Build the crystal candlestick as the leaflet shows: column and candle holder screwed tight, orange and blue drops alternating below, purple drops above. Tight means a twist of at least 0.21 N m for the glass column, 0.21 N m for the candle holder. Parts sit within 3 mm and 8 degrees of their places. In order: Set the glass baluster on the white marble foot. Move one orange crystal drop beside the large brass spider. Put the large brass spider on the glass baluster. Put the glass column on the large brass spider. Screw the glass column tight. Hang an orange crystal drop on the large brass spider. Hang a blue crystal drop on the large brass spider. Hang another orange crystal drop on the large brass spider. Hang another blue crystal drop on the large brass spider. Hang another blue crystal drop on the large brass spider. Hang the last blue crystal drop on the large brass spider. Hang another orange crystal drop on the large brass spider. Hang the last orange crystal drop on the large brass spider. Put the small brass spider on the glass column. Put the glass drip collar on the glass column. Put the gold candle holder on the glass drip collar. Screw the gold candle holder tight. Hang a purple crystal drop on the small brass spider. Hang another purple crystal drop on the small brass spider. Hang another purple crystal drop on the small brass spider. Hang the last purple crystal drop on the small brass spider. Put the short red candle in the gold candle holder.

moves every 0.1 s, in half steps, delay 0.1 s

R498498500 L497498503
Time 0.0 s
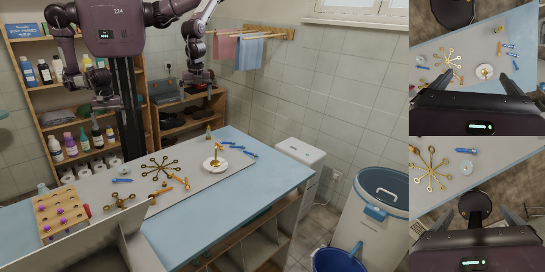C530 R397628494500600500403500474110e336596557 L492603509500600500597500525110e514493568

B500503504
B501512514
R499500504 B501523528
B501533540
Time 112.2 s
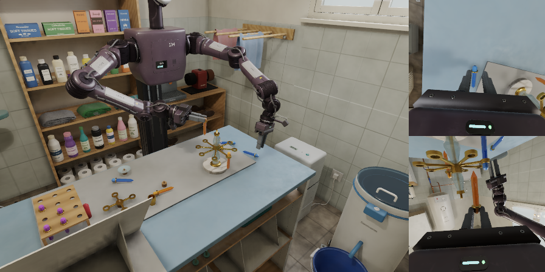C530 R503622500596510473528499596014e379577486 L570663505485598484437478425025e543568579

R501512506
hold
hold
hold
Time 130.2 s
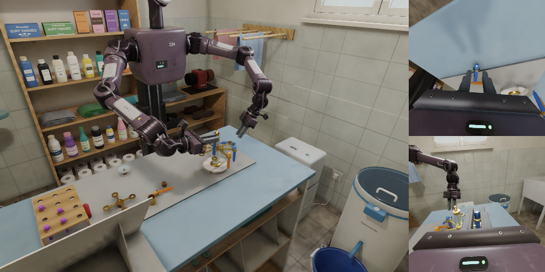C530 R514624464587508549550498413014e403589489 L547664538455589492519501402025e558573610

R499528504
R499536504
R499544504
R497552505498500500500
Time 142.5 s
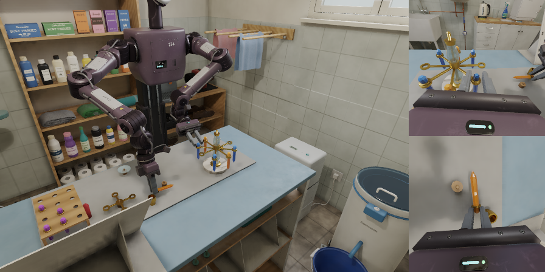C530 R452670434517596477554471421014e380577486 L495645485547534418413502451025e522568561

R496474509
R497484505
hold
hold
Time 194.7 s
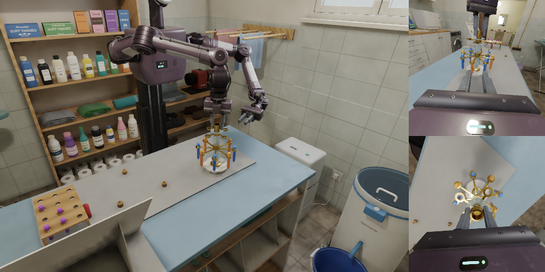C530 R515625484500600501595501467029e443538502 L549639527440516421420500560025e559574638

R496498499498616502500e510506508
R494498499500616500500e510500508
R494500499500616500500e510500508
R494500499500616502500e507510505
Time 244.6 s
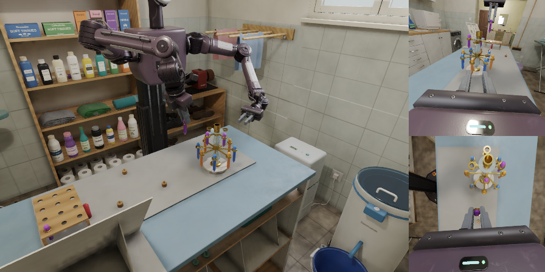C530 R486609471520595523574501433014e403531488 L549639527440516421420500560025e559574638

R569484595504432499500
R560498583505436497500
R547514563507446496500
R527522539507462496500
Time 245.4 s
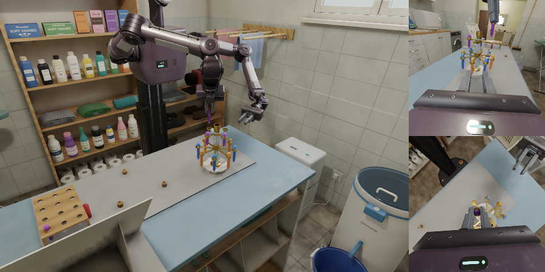C530 R507611496500593537600501500014e435528500 L549639527440516421420500560025e559574638

hold
hold
hold
R496500501
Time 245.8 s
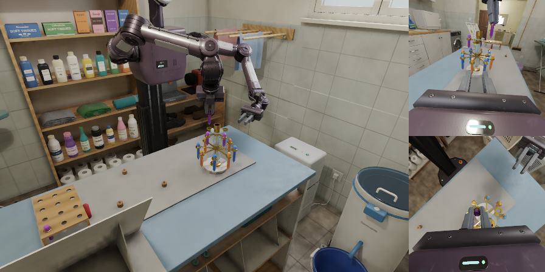C530 R507611496500593537600500499014e435529500 L549639527440516421420500560025e559574638

R494500499
R491500498
hold
R496500501500498500500
hold
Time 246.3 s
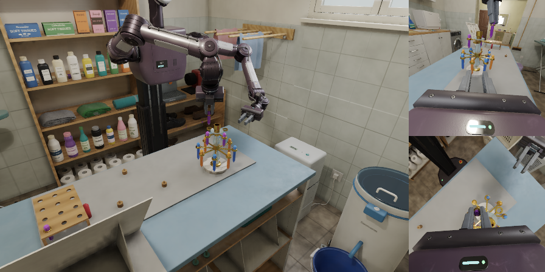C530 R506612496500593537600500499014e434529499 L549639527440516421420500560025e559574638

hold
R496504501
R498514502498500500500
R498524502
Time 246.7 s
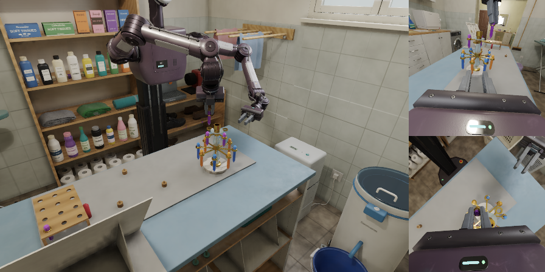C530 R507612496500593537600500500014e435529500 L549639527440516421420500560025e559574638

R498530502498500498500
R498538500
R496544499
R496542501
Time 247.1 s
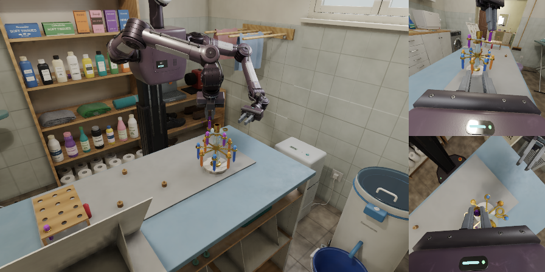C530 R507619496500594535600500500014e436533498 L549639527440516421420500560025e559574638

R498534500500502500500
R498524500
R497514503500500500514
R497504503500500500511
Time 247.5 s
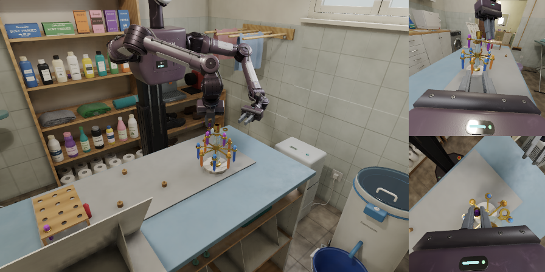C530 R507627495500594535600501500014e437538497 L549639527440516421420500560025e559574638

hold
hold
hold
hold
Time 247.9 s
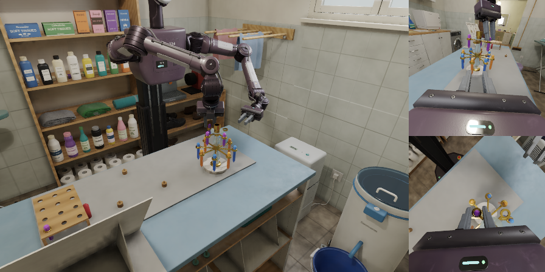C530 R507628496499594535600501500026e437538497 L549639527440516421420500560025e559574638

hold
hold
R496498501
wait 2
R495488497
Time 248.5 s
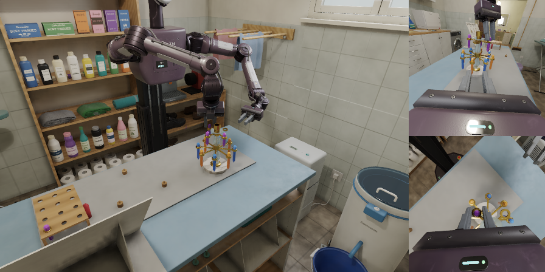C530 R508628496499594535600501500025e437538497 L549639527440516421420500560025e559574638

R493472489500502500500
R483450477497512503500
R467438462491524506500e476460501
R439458440486540509500
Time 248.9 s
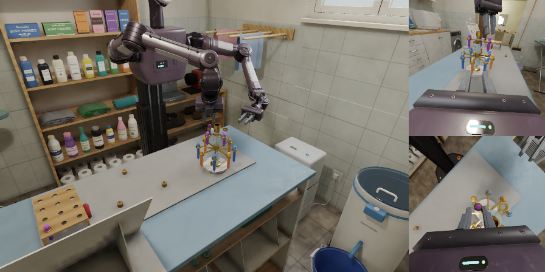C530 R505620492500594533600502493025e435535497 L549639527440516421420500560025e559574638

R417488422482554512500
R407506414482558510500
R406514412481558508500
R409516414483560508500e429508477
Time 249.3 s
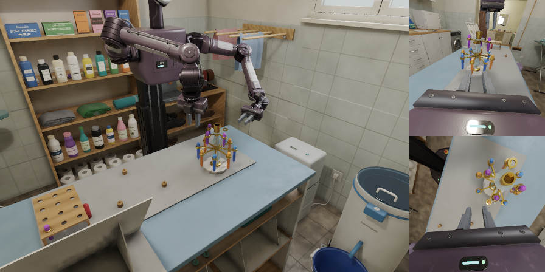C530 R488618475504598520588506454025e419531491 L549639527440516421420500560025e559574638

R412514417483558506500e433508484
R411514416482558502500e433512486
R411514416484558500500
R407512414483560498500
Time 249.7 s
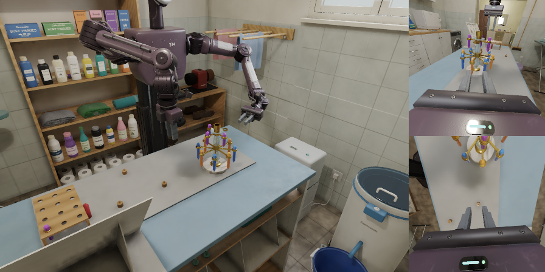C530 R468621455506600505558500419025e401532487 L549639527440516421420500560025e559574638

R403512415485560497500
R405512417487558495500
R409510416484558491500e443520503
R413510413485558489500e446526504
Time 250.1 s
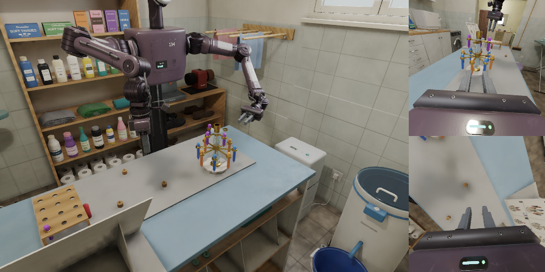C530 R447624436508599490516489402025e384538487 L549639527440516421420500560025e559574638

R413512413485558487500e451536503
R409516414486558485500
R409516414486558483500
R406520412485556481500
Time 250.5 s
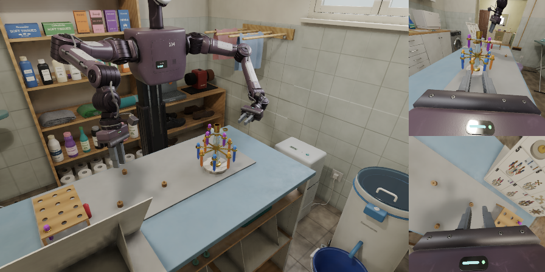C530 R427628417511596475469480407025e371544488 L549639527440516421420500560025e559574638

R404522413487556478500
R405524415486556476500
R409520416486554474500e494524499
R411516414488552472500e509518494
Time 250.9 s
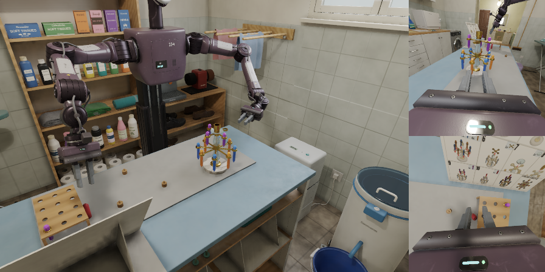C530 R405633397513591461430480432025e364552490 L549639527440516421420500560025e559574638

R415512415487550470500
R429520430489546472500
R445528449490540476500
R468528468492526481500
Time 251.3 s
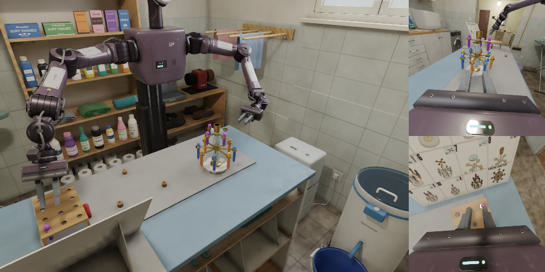C530 R387638380514584448407494464025e366557489 L549639527440516421420500560025e559574638

R486522485495514489500
R499514496497506495500
R504506501
R503500503500500500500
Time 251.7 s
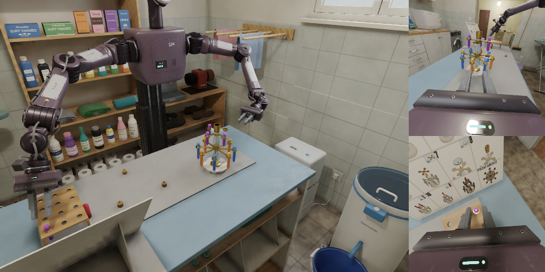C530 R383643376514582444403500474025e368562488 L549639527440516421420500560025e559574638

hold
R501498504
hold
R501498504
R500504502
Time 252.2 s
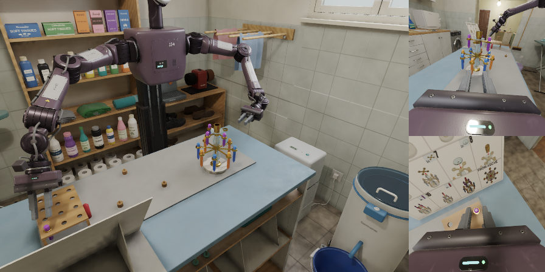C530 R383643376514582444403500474025e369563488 L549639527440516421420500560025e559574638

R502514500
R505526497
R509534496
R505528495
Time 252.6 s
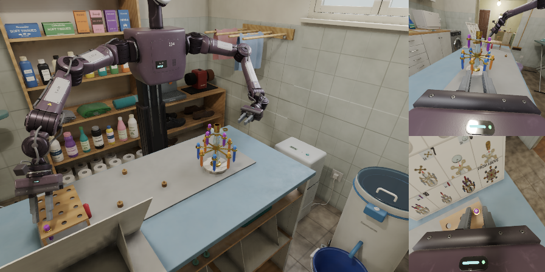C530 R384647375515582445403500474025e372565487 L549639527440516421420500560025e559574638

R500518498
R498508500
R498502502
hold
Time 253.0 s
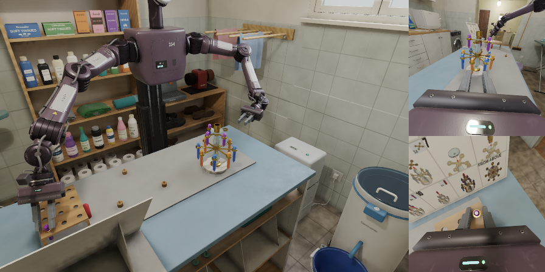C530 R384652373515582445403500474025e377570486 L549639527440516421420500560025e559574638

hold
R501496504500500500482
hold
hold
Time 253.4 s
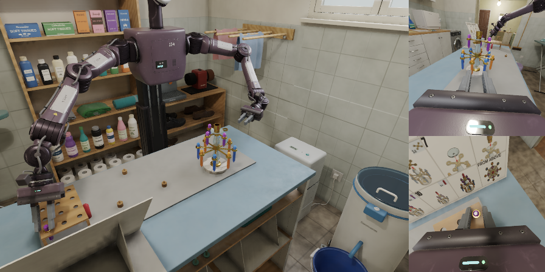C530 R384652373515582445403500474025e378571486 L549639527440516421420500560025e559574638

hold
hold
hold
hold
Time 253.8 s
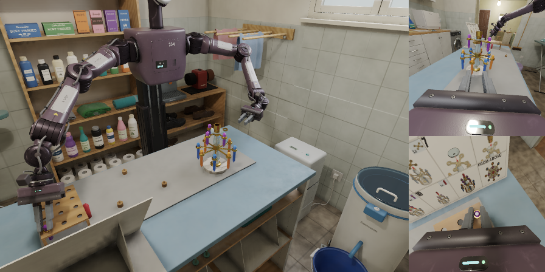C530 R384652373515582445403500474014e378571485 L549639527440516421420500560025e559574638

R499484506
R501470506
R500452508
R500440508
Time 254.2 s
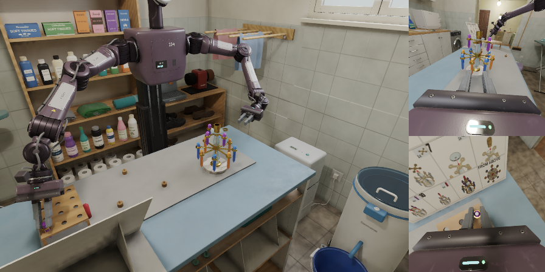C530 R384648373514582444403500474014e376568486 L549639527440516421420500560025e559574638

R500446508
R499462506
R501476504
R501486504
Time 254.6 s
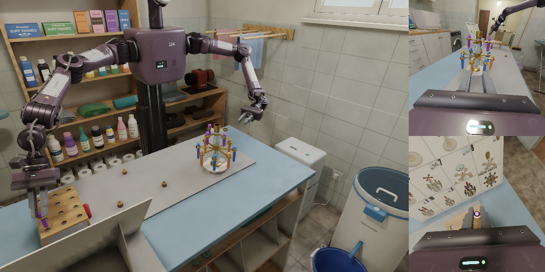C530 R384639374515582445403500474014e372562487 L548639527440516421420500560025e559574638

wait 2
R501496504
hold
R501496506
R506486509500498500500
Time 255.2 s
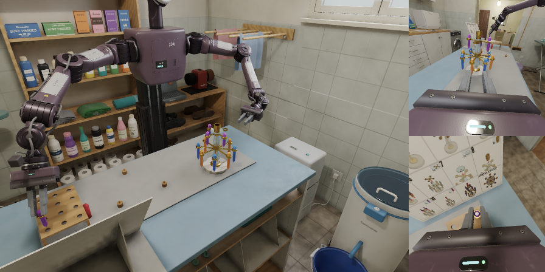C530 R384638374515582445403500474014e371561487 L549639527440516421420500560025e559574638

R516474515500492502500
R531462530503484503500e487470507
R549456546507478505500
R568460565508474506500
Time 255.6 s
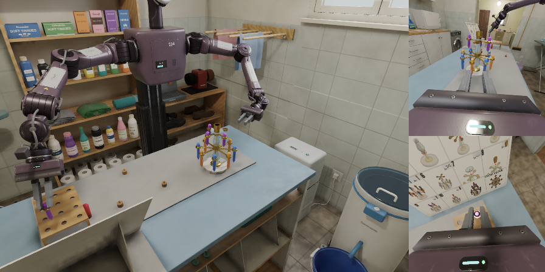C530 R390632378518583447406499466014e368558488 L548639527440516421420500560025e559574638

R581468578508470508500
R591472584510468508500
R598474587510466506500
R598474589507466505500e500482502
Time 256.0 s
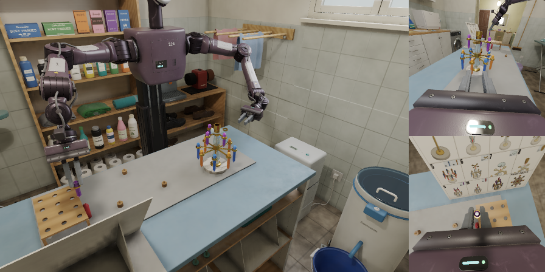C530 R409625394524587458416496445014e362552491 L549639527440516421420500560025e559574638

R596474587507468505500e510480498
R598472587507466503500e517480494
R598472587507466503500
R593474584506466501500
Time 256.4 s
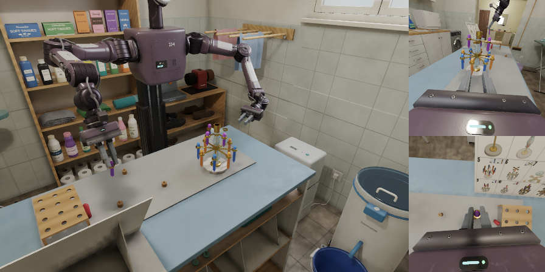C530 R430620412531590469433497426014e362549492 L549639527440516421420500560025e559574638

R590476582506466501500
R589474578506466499500
R591472578506466499500e542480486
R596474581503466497500e548474487
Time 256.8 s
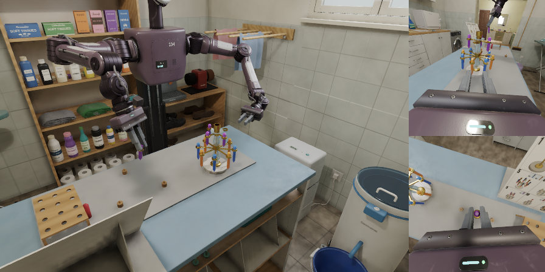C530 R451614429537591481455500411014e366546490 L549639527440516421420500560025e559574638

R601474582503466497500
R597474583503468495500
R593474584503468495500
R591476586503466493500e557484491
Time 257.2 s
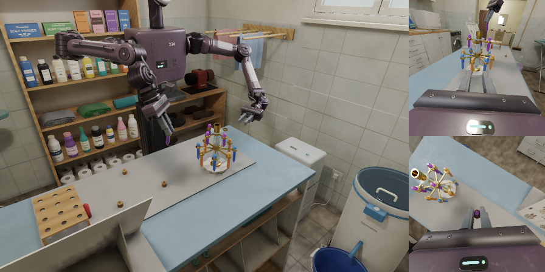C530 R474609447542590494479503402014e376541487 L549639527440516421420500560025e559574638

R590476588503466493500e560482495
R589472586502468491500e561484497
R589468586502468491500
R589468584500466490500
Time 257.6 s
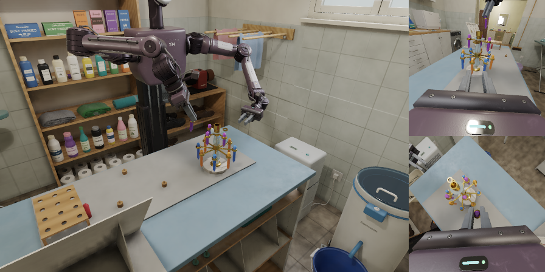C530 R495603466547588507504505400014e388538486 L549639527440516421420500560025e559574638

R588474581500468490500
R587486577501466487500
R582500572501466485500e569504507
R567524559501468485500
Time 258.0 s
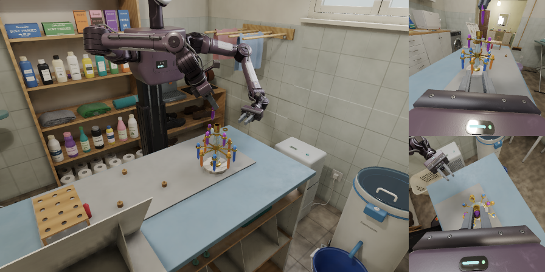C530 R516599483550584520531504405014e403537486 L549639527440516421420500560025e559574638

R549546544499472486500
R527548529499480488500
R509538514500488492500
R499522506
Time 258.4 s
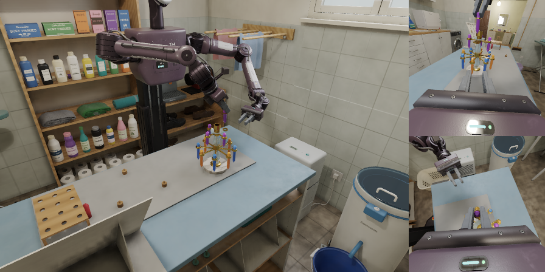C530 R526608492553580529548500413014e413541486 L549639527440516421420500560025e559574638

R497512505
hold
hold
hold
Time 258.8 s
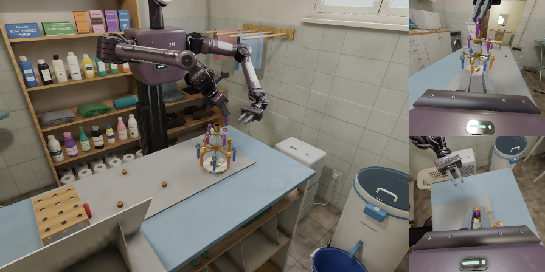C530 R526611493553579530549500413014e413544486 L549639527440516421420500560025e559574638

hold
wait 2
R496508501
R498518500
R498526498
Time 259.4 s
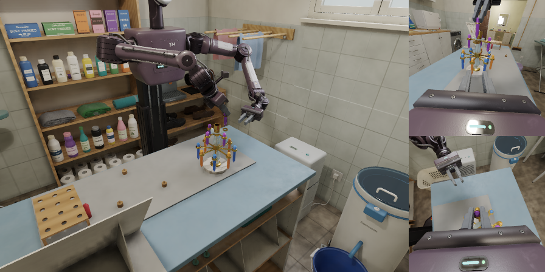C530 R526611493553579530549500413014e413544486 L549639527440516421420500560025e559574638

R496530499
R496536501
R498540502
R497536503
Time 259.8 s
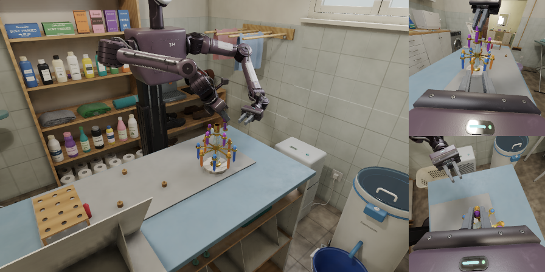C530 R526619492553579530549500413014e414548485 L549639527440516421420500560025e559574638

R496528501e511508502
R496518501
R496510501498498500514
R496504501498498500511
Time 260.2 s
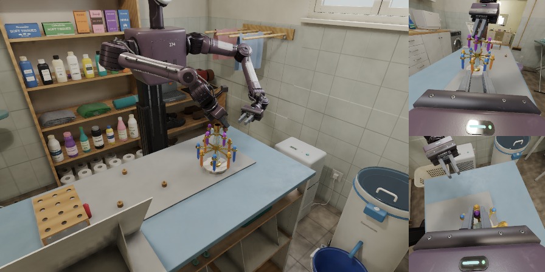C530 R527625493553579530549500413014e415550485 L549639527440516421420500560025e559574638

R496500501500500500500
hold
hold
hold
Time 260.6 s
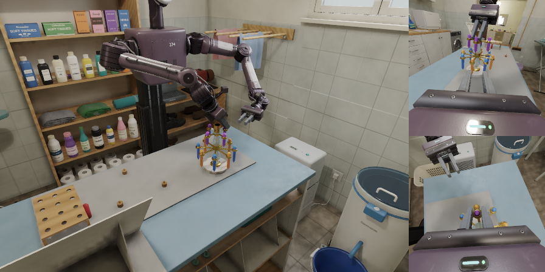C530 R526626493553579530550499413026e416550485 L549639527440516421420500560025e559574638

hold
hold
R493486497
R487470495
R474446485498500502500
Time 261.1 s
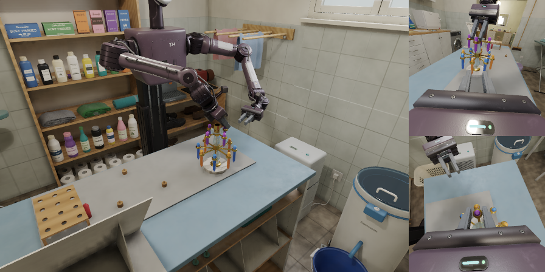C530 R526625492553580530550499413025e415550485 L549639527440516421420500560025e559574638

R457434473495500507517
R429458457489498515500
R404494440484498520500
R392516432484498522500e468470503
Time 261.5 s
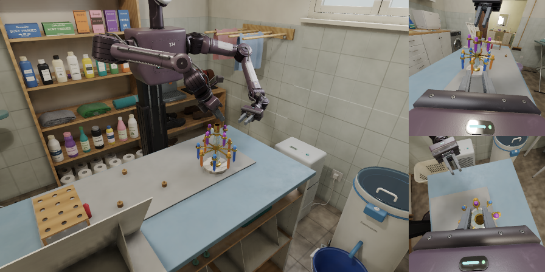C530 R517615486548584526550498414025e409542485 L549639527440516421420500560025e559574638

R390528429484498522500e468474503
R387532425483496522500e472484502
R386534423483496522500e476488503
R390534422484498522500e482498500
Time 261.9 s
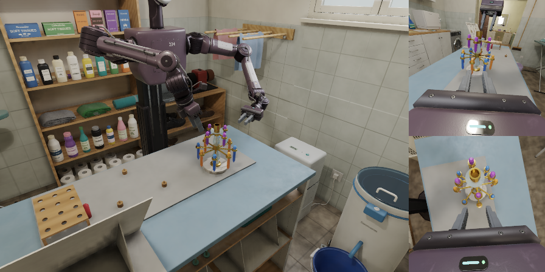C530 R492620471533593516552496415042e399537486 L549639527440516421420500560025e559574638

R393536424485498524500e485512495
R391536428485498524500e484522493
R390534429484498522500e483518496
R387534427484498522500
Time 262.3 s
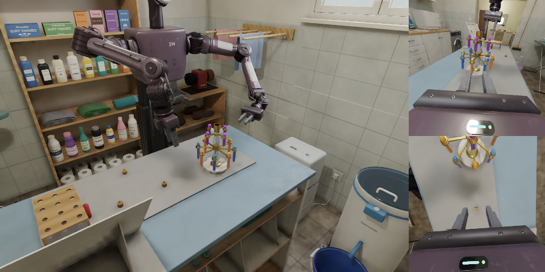C530 R468628454516599506555496416042e393538485 L549639527440516421420500560025e559574638

R387532427483496524500
R387534425483496524500
R387532425484498522500e492526494
R389528427485498524500e497524495
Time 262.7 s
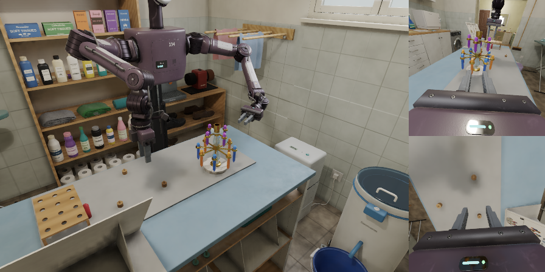C530 R443636438498600494557496418042e388540485 L549639527440516421420500560025e559574638

R393524426485498524500e503522495
R393524424485498524500e503528495
R395528425484498522500e503538493
R410536438486498522500e507544494
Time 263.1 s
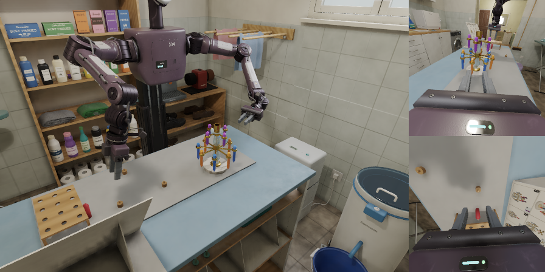C530 R418642421481597484559499419042e386546484 L549639527440516421420500560025e559574638

R428542453488498519500e511552493
R455538471491498512500e513548493
R478530486494498508500e514532497
R493518495e514522497
